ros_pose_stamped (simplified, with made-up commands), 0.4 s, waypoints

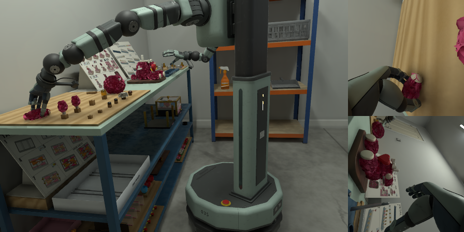R 631 -193 899, 81 46 -38, -10 73 67, 81, tips 13 -11 103, 18 89 104, 3 89 105, -11 90 102. L 319 803 809, -1 35 -94, -100 -2 0, 46, tips 12 -10 105, 20 -69 105, 5 -69 105, -8 -34 55. Base. Camera -676 1108 1026, 67 -68 -28, -72 -69 -7
right_pose: {position: {x: 0.6310, y: -0.1929, z: 0.8994}, orientation: {x: 0.121, y: 0.821, z: 0.343, w: 0.440}}
right_gripper: {position: 0.0806}
right_thumb: {thumb_x: 0.0126, thumb_y: -0.0107, thumb_z: 0.1032}
right_index: {index_x: 0.0177, index_y: 0.0893, index_z: 0.1042}
right_middle: {middle_x: 0.0030, middle_y: 0.0895, middle_z: 0.1054}
right_ring: {ring_x: -0.0105, ring_y: 0.0899, ring_z: 0.1022}
left_pose: {position: {x: 0.3188, y: 0.8028, z: 0.8088}, orientation: {x: -0.704, y: 0.688, z: 0.126, w: 0.123}}
left_gripper: {position: 0.0464}
left_thumb: {thumb_x: 0.0125, thumb_y: -0.0098, thumb_z: 0.1046}
left_index: {index_x: 0.0205, index_y: -0.0688, index_z: 0.1055}
left_middle: {middle_x: 0.0048, middle_y: -0.0689, middle_z: 0.1055}
left_ring: {ring_x: -0.0081, ring_y: -0.0339, ring_z: 0.0551}
base: {forward: 0.0000, left: 0.0000, turn_left: 0.000}

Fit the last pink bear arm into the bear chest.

right_pose: {position: {x: 0.6311, y: -0.1931, z: 0.8995}, orientation: {x: 0.122, y: 0.820, z: 0.344, w: 0.441}}
right_thumb: {thumb_x: 0.0125, thumb_y: -0.0102, thumb_z: 0.1033}
right_index: {index_x: 0.0178, index_y: 0.0890, index_z: 0.1043}
right_middle: {middle_x: 0.0029, middle_y: 0.0897, middle_z: 0.1054}
right_ring: {ring_x: -0.0106, ring_y: 0.0899, ring_z: 0.1022}
left_pose: {position: {x: 0.3189, y: 0.8022, z: 0.8082}, orientation: {x: -0.704, y: 0.689, z: 0.126, w: 0.123}}
left_gripper: {position: 0.0371}
left_thumb: {thumb_x: 0.0125, thumb_y: -0.0148, thumb_z: 0.1046}
left_index: {index_x: 0.0195, index_y: -0.0638, index_z: 0.1055}
left_middle: {middle_x: 0.0048, middle_y: -0.0639, middle_z: 0.1055}
left_ring: {ring_x: -0.0082, ring_y: -0.0339, ring_z: 0.0551}
base: {forward: 0.0000, left: -0.0001, turn_left: 0.000}
